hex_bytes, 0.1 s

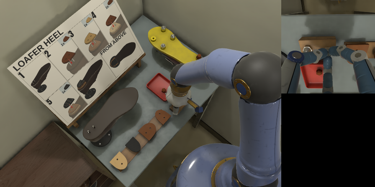R 89 957 361, 0 100 0, -96 0 -28, 6, tips 0 -10 143, 11 4 144, -10 5 144. Base. Camera 1008, -5 92 40, 100 5 0

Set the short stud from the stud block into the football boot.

800800800800800800F6E8007F380780D80D8147FA80D813800800800
